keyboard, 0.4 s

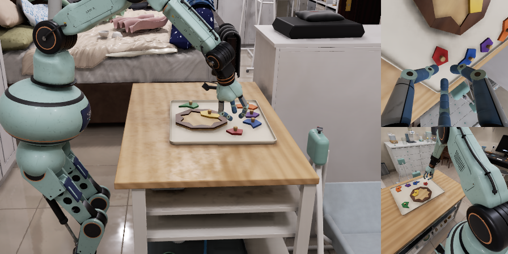R 164 575 1501, 26 92 30, 81 -38 45, 27, tips 0 -22 147, 18 11 147, -18 10 146. Base. Camera 661, 0 39 92, 100 -1 0

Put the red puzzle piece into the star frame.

> d3 f2 w5 k3 e6 j4
